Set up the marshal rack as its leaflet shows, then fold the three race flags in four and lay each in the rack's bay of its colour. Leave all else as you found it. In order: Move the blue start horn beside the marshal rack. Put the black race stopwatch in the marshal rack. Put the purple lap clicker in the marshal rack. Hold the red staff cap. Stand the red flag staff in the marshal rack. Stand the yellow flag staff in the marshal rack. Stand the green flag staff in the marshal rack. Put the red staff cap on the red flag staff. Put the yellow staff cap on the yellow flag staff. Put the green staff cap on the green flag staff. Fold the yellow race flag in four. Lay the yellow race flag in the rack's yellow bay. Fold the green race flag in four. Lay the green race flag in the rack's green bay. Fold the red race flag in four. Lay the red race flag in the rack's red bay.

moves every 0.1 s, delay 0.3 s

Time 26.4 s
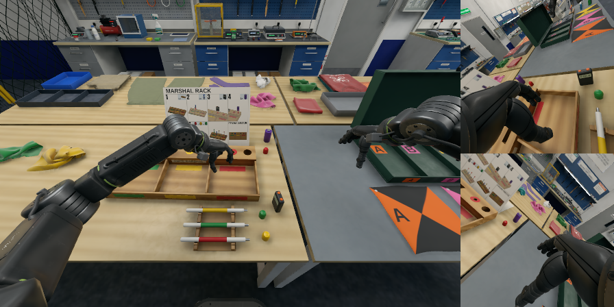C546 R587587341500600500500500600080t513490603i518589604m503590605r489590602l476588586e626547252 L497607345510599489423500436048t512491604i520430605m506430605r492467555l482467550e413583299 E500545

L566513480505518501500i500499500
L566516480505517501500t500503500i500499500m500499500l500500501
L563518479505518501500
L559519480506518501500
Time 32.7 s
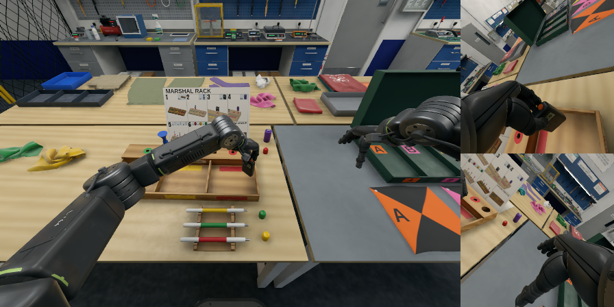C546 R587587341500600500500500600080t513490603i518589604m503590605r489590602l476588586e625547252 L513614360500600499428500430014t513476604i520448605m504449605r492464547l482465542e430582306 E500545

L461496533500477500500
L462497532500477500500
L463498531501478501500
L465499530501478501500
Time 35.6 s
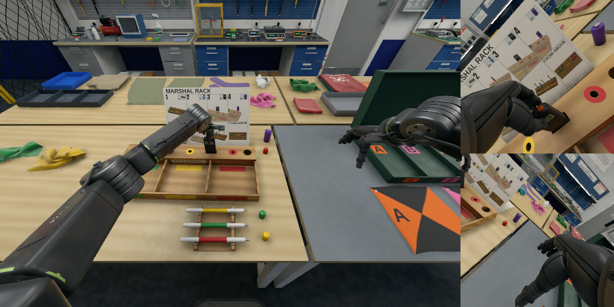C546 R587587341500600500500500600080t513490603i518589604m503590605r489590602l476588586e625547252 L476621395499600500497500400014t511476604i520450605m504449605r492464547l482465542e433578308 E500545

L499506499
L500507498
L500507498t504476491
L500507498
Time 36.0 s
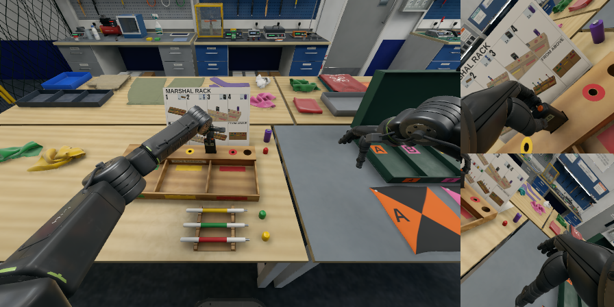C546 R587587341500600500500500600080t513490603i518589604m503590605r489590602l476588586e625547252 L476623395499600500496500400014t511476604i520450605m504449605r492464547l482465542e434579307 E500545

L499507498
L499507498
L499507498
L499506499
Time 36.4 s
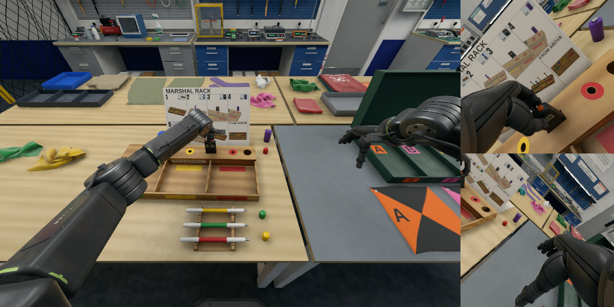C546 R587587341500600500500500600080t513490603i518589604m503590605r489590602l476588586e625547252 L476625395499600500496500400014t512476604i520449605m504449605r492464547l482465542e434580307 E500545

L499506499
L499506500
L499507500e504499501
L499507500e505499501
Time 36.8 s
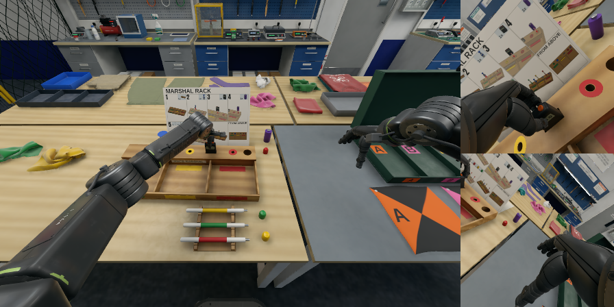C546 R587587341500600500500500600080t513490603i518589604m503590605r489590602l476588586e625547252 L476628395499600500497500400014t512476604i520449605m504449605r492464547l482465542e435581307 E500545

L499507499e504499501
L499507499
L499507498
L499507498
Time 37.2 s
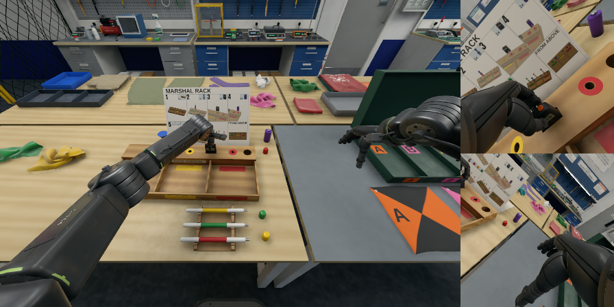C546 R587587341500600500500500600080t513490603i518589604m503590605r489590602l476588586e625547252 L476630395499600500496500400014t512476604i520449605m504449605r492464547l482465542e435581307 E500545

hold
hold
hold
Lt501486496i499506498m500506498
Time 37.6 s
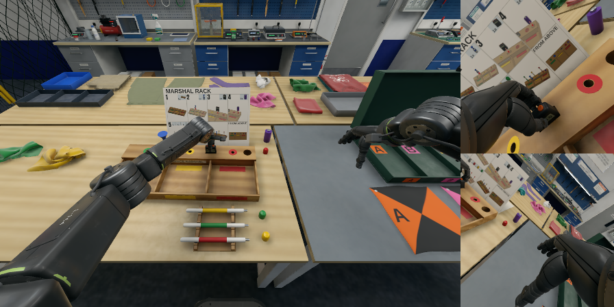C546 R587587341500600500500500600080t513490603i518589604m503590605r489590602l476588586e625547252 L476633395499600500496500400014t512476604i520449605m504449605r492464547l482465542e436582307 E500545

Lt500499500i500501500m500501500
Lt500501500i500499500m500499500
Lt500502500i500499500m500499500
Lt500501500i500498500m500498500
Lt500502500i500497500m500497500
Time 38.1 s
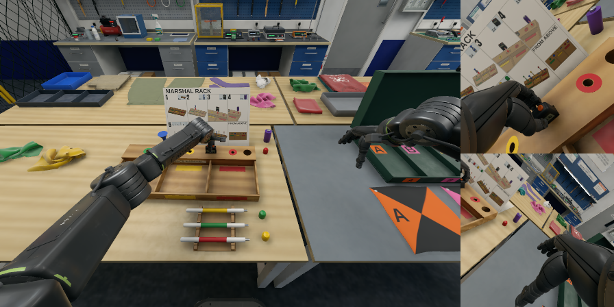C546 R587588341500600500500500600080t513490603i518589604m503590605r489590602l476588586e625547252 L476633395499600500496500400017t512478605i520448605m504448606r492464547l482465542e436582307 E500545

Lt500507500i500491500m500490500r500501502l500501501
Lt501510500i500487500m500487500r500501503l500502504
Lt501508500m501489500l500501503
Lt501504500r500501505l501501505
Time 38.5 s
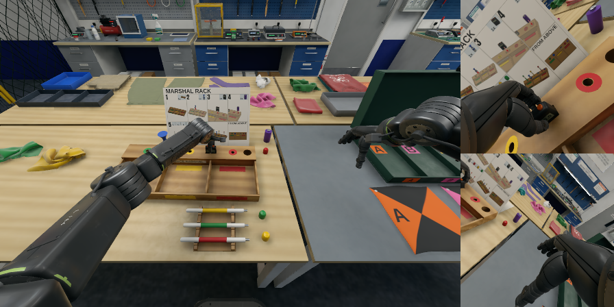C546 R587587341500600500500500600080t513490603i518589604m503589605r489590602l476588586e625547252 L476634395499600500496500400028t512482605i520442605m504442606r492465548l482466543e436582307 E500545

hold
Lr500501504
hold
Lr500500502l500500501
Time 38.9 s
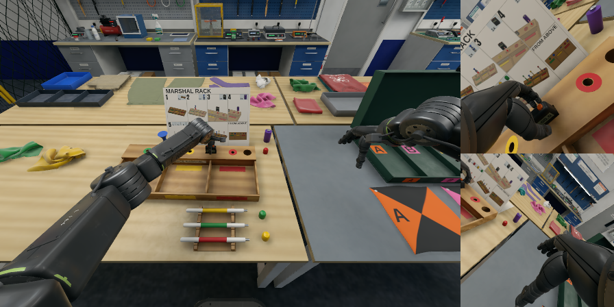C546 R587587341500600500500500600080t513490603i518589604m503590605r489590602l476588586e625547252 L476634395499600500496500400042t513488605i520434605m505433606r492466553l482467548e436582307 E500545

Ll500500501
Ll500500501
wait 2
L500488498
L500476498
L500460497
L498451494
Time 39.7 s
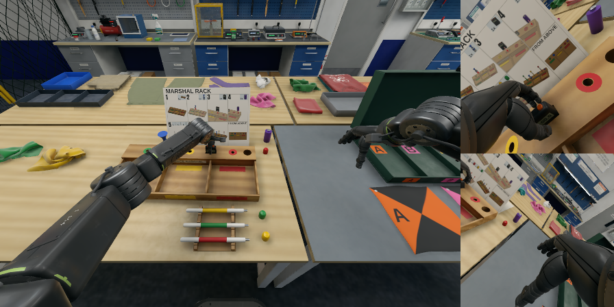C546 R587587341500600500500500600080t513490603i518589604m503590605r489590602l476588586e625547252 L476633395499600500497500400042t513488605i520433605m505433606r492466556l482467550e436582307 E500545

L495447483
L491449471e464486496
L487453460e454482493
L484459453e449473491
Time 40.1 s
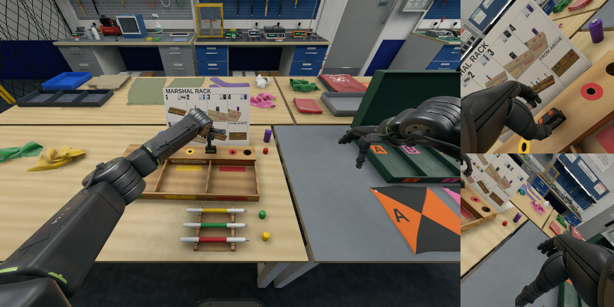C546 R587588341500600500500500600080t513490603i518589604m503590605r489590602l476588586e625547252 L476620394499600500497500400042t513488605i520433605m505433606r492466556l482467550e431578307 E500545

L483464449499500499500e448468488
L484468447499499498500e451464486
L484470446498499497500e455461484
L483471445498499496500e456457480
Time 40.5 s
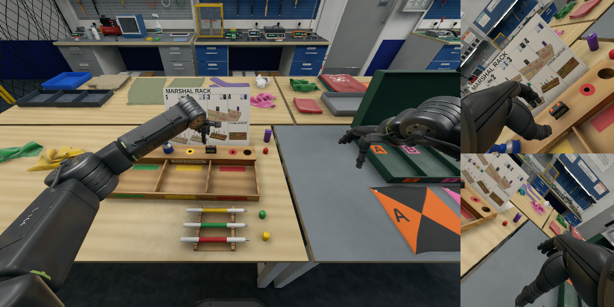C546 R587587341500600500500500600080t513490603i518589604m503590605r489590602l476588586e626547252 L473606381499600502497501400042t513488605i520433605m505433606r492466556l482467550e416571305 E500545

L482473444498499496500e458455477
L481476443498499496500e461455473
L481478442498498497500e465456471
L480479441498498497500e467457467
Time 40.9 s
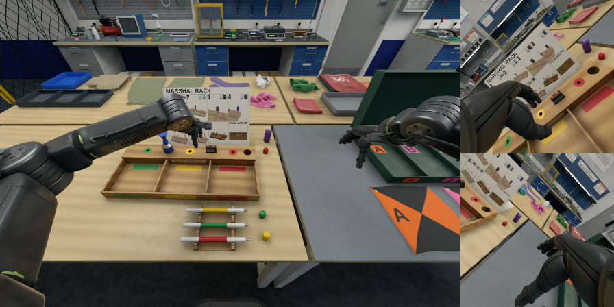C546 R587587341500600500500500600080t513490603i518589604m503590605r489590602l476588586e626547252 L468596364502600502498502400042t513488605i520433605m505433606r492466556l482467550e401558299 E500545

L481483439498498497500e469460464
L483487439498499497500e471465462
L486491447498499497500e476473466
L488495458e484484474
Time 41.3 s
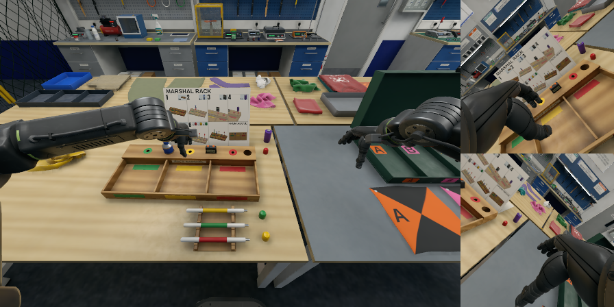C546 R587587341500600500500500600080t513490603i518589604m503590605r489590602l476588586e626547252 L462590346505600502500502400042t513488605i520433605m505433606r492466556l482467550e390545289 E500545

L492497474
L496499487499500499500
hold
hold
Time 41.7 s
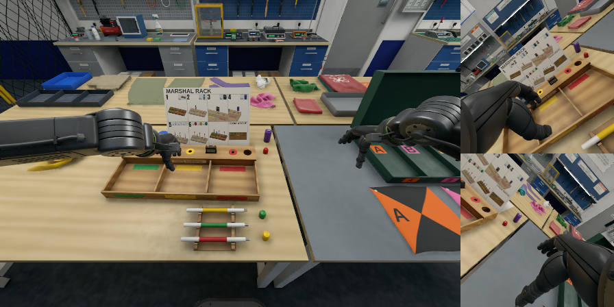C545 R587587341500600500500500600080t513490603i518589604m503590605r489590602l476588586e626547253 L458587332508600501501501400042t513488605i520433605m505433606r492466556l482467550e383538280 E500545

hold
hold
B501501504
B502502515
B504505532
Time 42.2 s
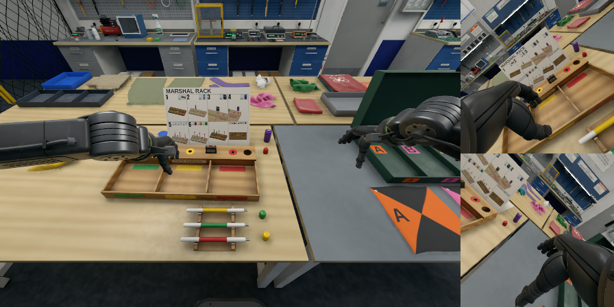C546 R587587341500600500500500600080t513490603i518589604m503589605r489590602l476588586e626547252 L458587331509600500500500400042t513488605i520433605m505433606r492466556l482467550e383538279 E500545

B506507549
B508510561
B509511569
B509512573
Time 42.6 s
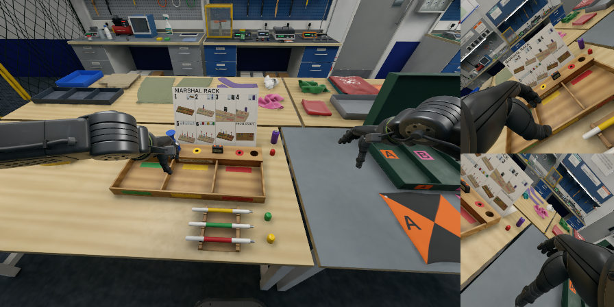C545 R587587342500600500500500600080t513490603i518589604m503590605r489590602l476588586e625547253 L458587331508600500500500400042t513488605i520433605m505433606r492466556l482467550e382538279 E500545

B509511572
B508510565
B507509554
B505507540
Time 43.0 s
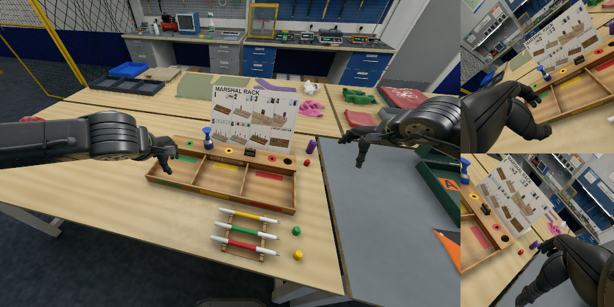C546 R587587341500600500500500600080t513490603i518589604m503590605r489590602l476588586e627547249 L458587331509600500500500400042t513488605i520433605m505433606r492466556l482467550e385538281 E500545

B503504523
hold
hold
hold
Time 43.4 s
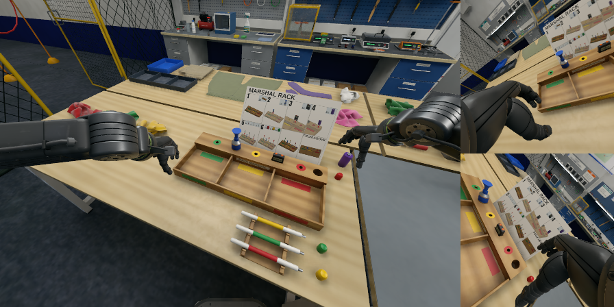C546 R587587341500600500500500600080t513490603i518589604m503590605r489590602l476588586e626547252 L458587331509600500500500400042t513488605i520433605m505433606r492466556l482467550e383538278 E500545

hold
hold
hold
hold
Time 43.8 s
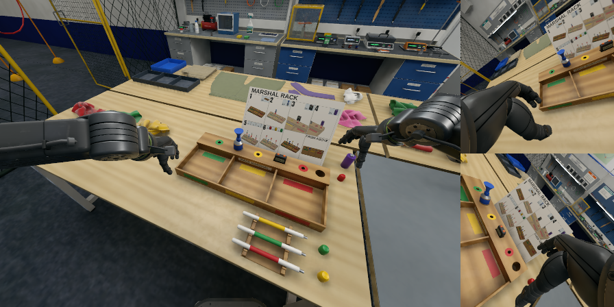C546 R587587341500600500500500600080t513490603i518589604m503590605r489590602l476588586e625547253 L458587331509600500500500400042t513488605i520433605m505433606r492466556l482467550e382538279 E500545

hold
L500500499
R500504499e500504501 L500504499e500505501
R499511499e500511501 L499512499e500512500
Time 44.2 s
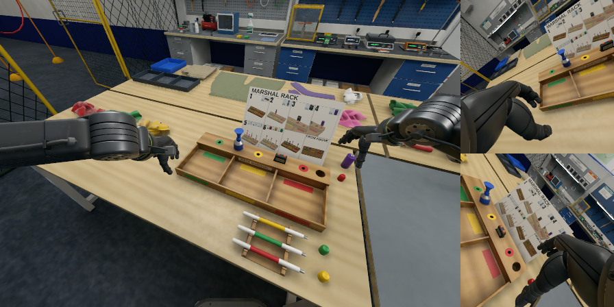C546 R587587341500600500500500600080t513490603i518589604m503590605r489590602l476588586e626547252 L458587331509600500500500400042t513488605i520433605m505433606r492466556l482467550e383538279 E500545

R499521499e500520501 L499521499e500521500
R499529499e500527501 L499529499e500528501
R499531499e500527501 L500531499e500529501
R500531499e500528501 L500531499e500529501
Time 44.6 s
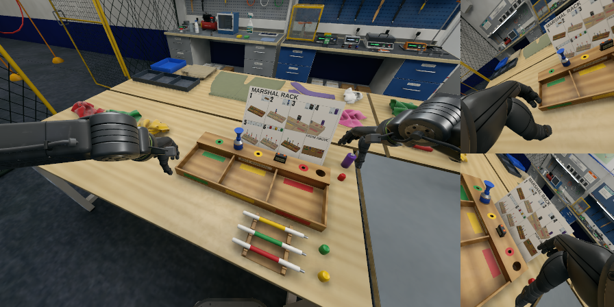C546 R587588341500600500500500600080t513490603i518589604m503590605r489590602l476588586e626547252 L458588331509600500500500400042t513488605i520433605m505433606r492466556l482467550e383538279 E500545

R500529499e500528501 L500529499e501529501
R500528499e500529501 L499528499e500529500
R499528499e500529501 L499528499e500529500
R499525499e500528501 L499526499e500528500
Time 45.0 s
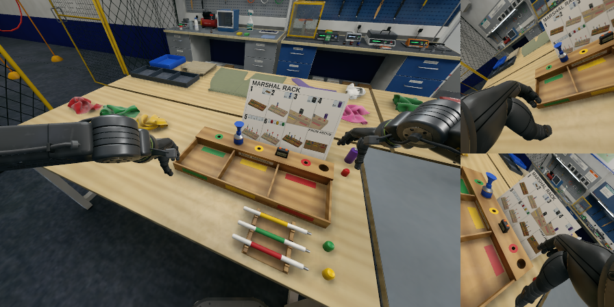C546 R587589341500600500500500600080t513490603i518589604m503590605r489590602l476588586e626548252 L458589331509600500500500400042t513488605i520433605m505433606r492466556l482467550e383539279 E500545

R499518499e500524501 L500519499e500523500
hold
hold
hold
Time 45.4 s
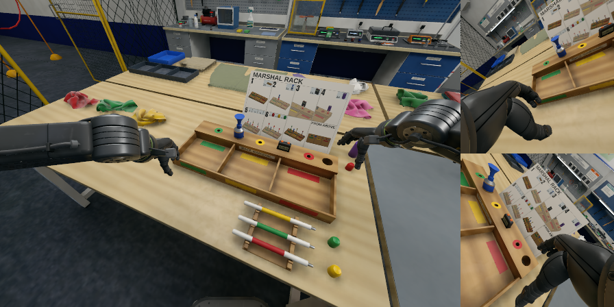C546 R587588341500600500500500600080t513490603i518589604m503589605r489590602l476588586e626548253 L458588331509600500500500400042t513488605i520433605m505433606r492466556l482467550e383539279 E500545

hold
L499500499
Rr500499500
Ri501500500r500485501l500495502
Ri502500500m501500500r500459492l503472506
Rm502500500r502447467l506450491
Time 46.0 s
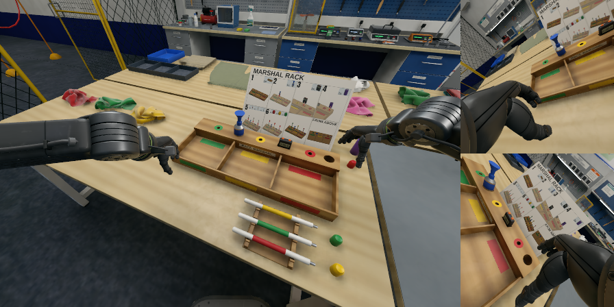C546 R587587341500600500500500600080t513490603i518589604m503590605r489590602l476588586e626548253 L458587331509600500500500400042t513488605i520433605m505433606r492466556l482467550e383538279 E500545

Rr502462457l506451467
Rr502484463l502472460
Rl501494474
Rr500500494l501502490
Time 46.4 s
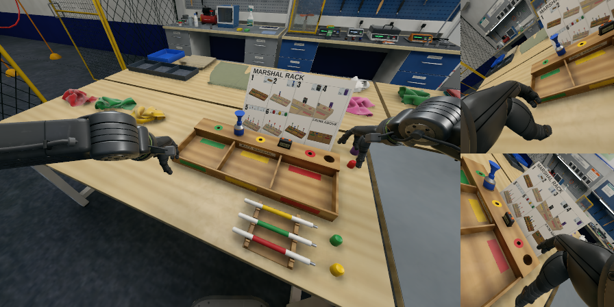C546 R587587341500600500500500600080t513490603i520589604m505589605r491536574l481538579e626548253 L458587331509600500500500400042t513488605i520433605m505433606r492466556l482467550e383538279 E500545

R501500499t500502501i500495501m500498500r500500497l501501497
R509500502500502500500t500505501i500492501m500495500
R521500505500505500500
R535501511500509500500t500505501m500495500
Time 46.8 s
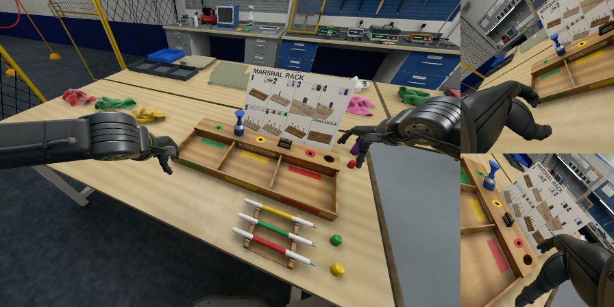C546 R587587341500600500500500600080t513490603i520588605m505589605r491534556l482533551e626548253 L458587331509600500500500400042t513488605i520433605m505433606r492466556l482467550e383538279 E500545

R546502517500512500500m500499500
R552504523500514500500t500508501i500497500m500497500l500500499
R552507527500515499500t500501500i500498500m500498500
R549509530500515499500t500503500i500496500m500495500
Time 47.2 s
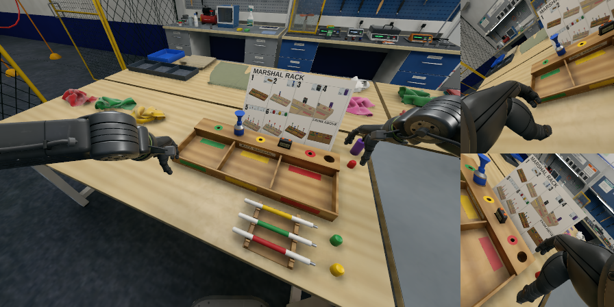C546 R596588344500600500508500600074t513496605i520581605m505584605r492534555l482533551e626548252 L458587331509600500500500400042t513488605i520433605m505433606r492466556l482467550e383539279 E500545

R546509533500515499500t500502499m500495500
R542509538501513499500m500495500e488489534
R540509543501512499500t500504500i500497500
R539510548501510499500t500501500i501500500m500499500
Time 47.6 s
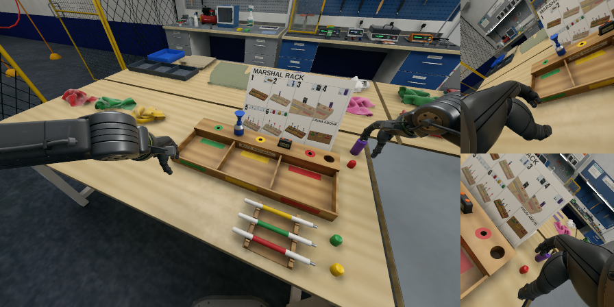C546 R612591354499600499523501597066t513500605i520577605m505579605r492534555l482533550e624547258 L458587331509600500500500400042t513488605i520433605m505433606r492466556l482467550e383539279 E500545

R538511551501509499500i500501500
R534514550501509499500
R529516546501509498500
R520518536502508498500
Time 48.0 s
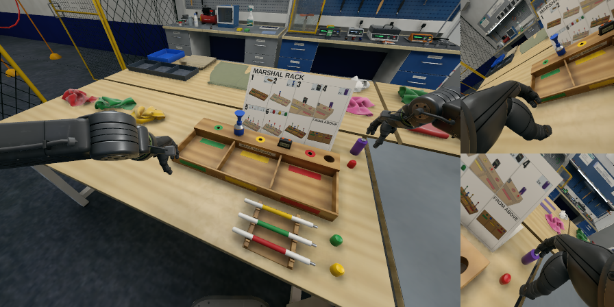C546 R625594368499600499534502594061t513502605i520576605m505577605r492534555l482533550e618544272 L458587331509600500500500400042t513488605i520433605m505433606r492466556l482467550e383538279 E500545

R512520526
R506519515502503499500
R503516508
R501510503
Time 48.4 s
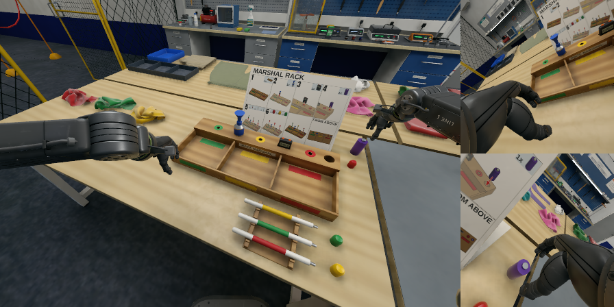C546 R633600381499600499542501591062t513502604i520577605m505577605r492534555l482533550e608548287 L458587331509600500500500400042t513488605i520433605m505433606r492466556l482467550e383538278 E500545

R500505501
hold
hold
hold
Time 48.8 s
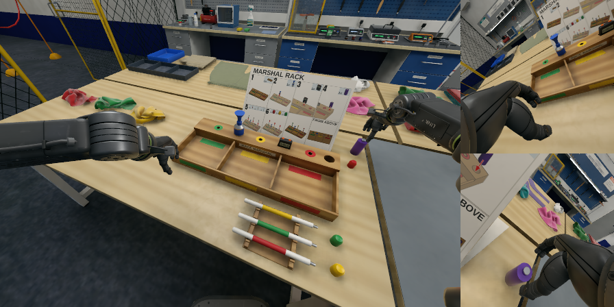C546 R634604383500600500543500590062t513502604i520577605m505577605r492534555l482533550e605551290 L458587331509600500500500400042t513488605i520433605m505433606r492466556l482467550e383538278 E500545

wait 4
R499498498
hold
hold
hold
R499503499t500502500i500498500m500498500
R499507499t500505500i500495500m500495500
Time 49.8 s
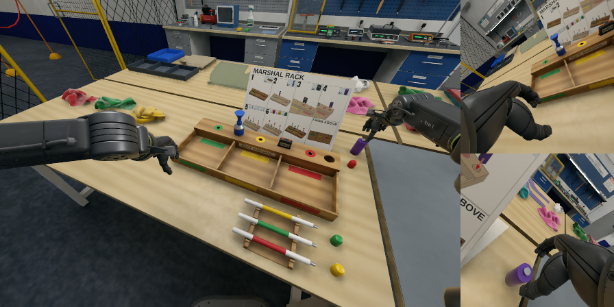C546 R634604383500600500543500590062t513502604i520577605m505577605r492534555l482533550e606551290 L458587331509600500500500400042t513488605i520433605m505433606r492466556l482467550e383538278 E500545

R499513499
R499517499t500509500i500496500m500496500
R500520498t500501500i500499500m500499500
R500520498
R500517498499501500500
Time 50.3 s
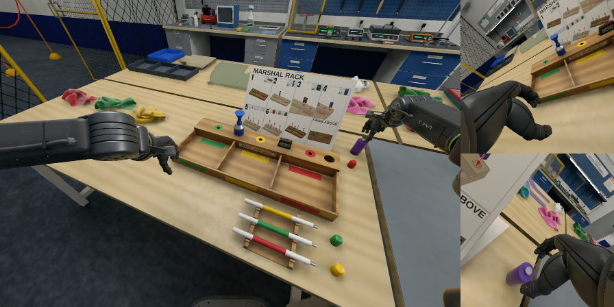C546 R634608383500600500543500590052t513507605i520572605m505572605r492534555l482533550e605552291 L458587331509600500500500400042t513488605i520433605m505433606r492466556l482467550e383538278 E500545

R500512498
R499507498
hold
hold
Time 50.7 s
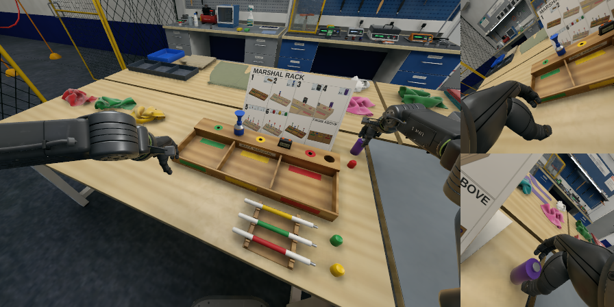C546 R634613383500600500544500590052t513507604i520572605m505572605r492534555l482533550e604556292 L458587331509600500500500400042t513488605i520433605m505433606r492466556l482467550e382538278 E500545

hold
Rt500503500i500497500m500497500
Rt500505500i500495500m500495500
hold
Rt500505500i500495500m500495500
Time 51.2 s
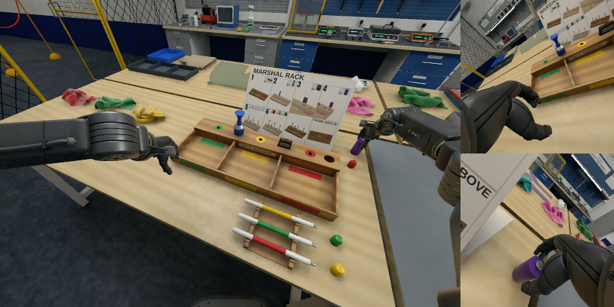C546 R634615383500600499544501590052t513507604i520572605m505572605r492534555l482533550e604556292 L458587331509600500500500400042t513488605i520433605m505433606r492466556l482467550e383538278 E500545

Rt500504500i500495500m500495500
Rt500504500i500495500m500495500
Rt500504500i500495500m500495500
Rt499504500i500495500m500495500
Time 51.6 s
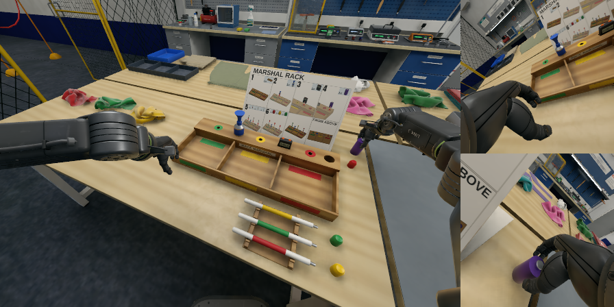C546 R634615383500600499544501590041t513513605i520566605m505566605r492534555l482533550e604556292 L458587331509600500500500400042t513488605i520433605m505433606r492466556l482467550e383538278 E500545

Rt499504500i500495500m500495500
Rt500499500i500497500m501500500
Rt501509498i500497499m500496498
Rt502519496i499493498m500492497r500500498l500500498
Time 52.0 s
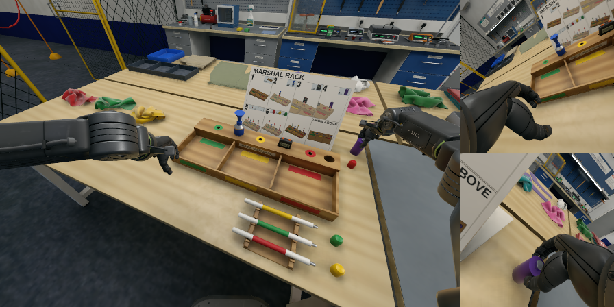C546 R634615383500600499544501590032t513516605i520560605m505561606r492534555l482533550e604556292 L458587331509600500500500400042t513488605i520433605m505433606r492466556l482467550e383538278 E500545

Rt502526493i499490497m499489496
Rt502524493i499489497r500500498l501500498
Rt502524493i499487497m500488496r500500498l501501498
Rr500500498
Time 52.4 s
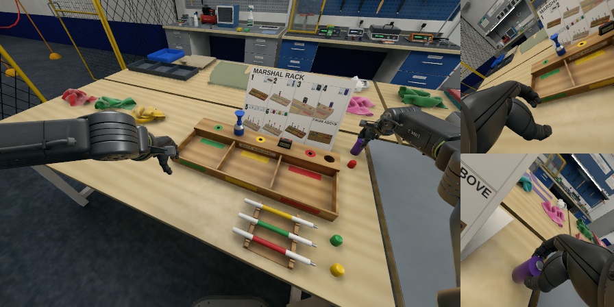C546 R634615383500600499544501590029t513517604i520559605m505560605r492534554l482533549e604556292 L458587331509600500500500400042t513488605i520433605m505433606r492466556l482467550e383538278 E500545

Rm500487496r500500498l500500498
hold
Rr500500498l500500498
hold
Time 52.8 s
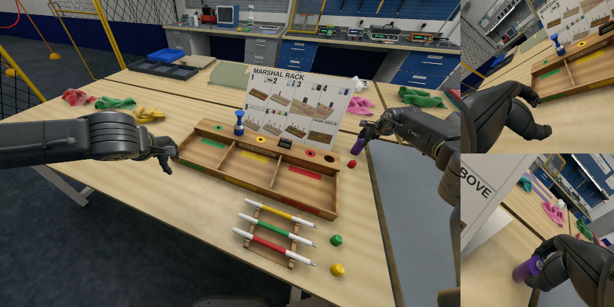C546 R634615383500600499544501590028t513518605i521559605m505559605r492534551l482533545e604556292 L458587331509600500500500400042t513488605i520433605m505433606r492466556l482467550e383538278 E500545

hold
R499486499m500488496r500501498l500501498
R499474498
R498461495501498500500
R495457488500497500500
R486458475500495500500t503524493r500501499l500501500
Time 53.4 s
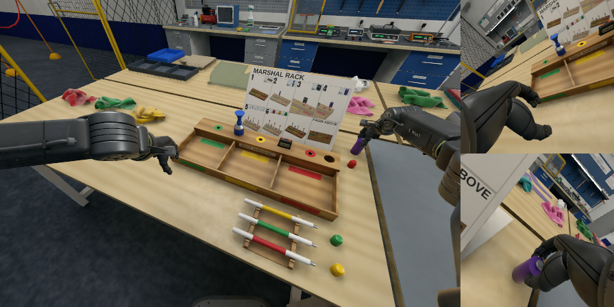C546 R634611383500600499544501590028t513518605i521559605m506559605r492534548l482534543e604555291 L458587331509600500500500400042t513488605i520433605m505433606r492466556l482467550e382538278 E500545

R477464462500493500500
R468473455500492500500
R461481454500491500500
R452489461500491500500e520494462
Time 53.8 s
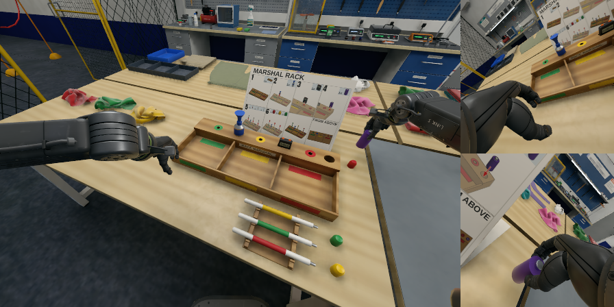C546 R631599378500600500540500592028t513518605i521559605m506559605r492535547l482535543e612547282 L458587331509600500500500400042t513488605i520433605m505433606r492466556l482467550e383538278 E500545

R443494470500491501500
R437498479499491501500
R436500485499492501500
R443500490499493501500
